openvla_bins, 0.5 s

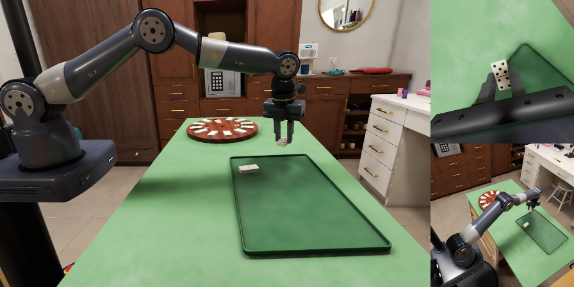R 215 -17 719, 14 87 47, 82 16 -56, 26. Base. Camera 316, -4 -93 -35

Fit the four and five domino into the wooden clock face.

87 99 208 128 93 111 47 128 128 128
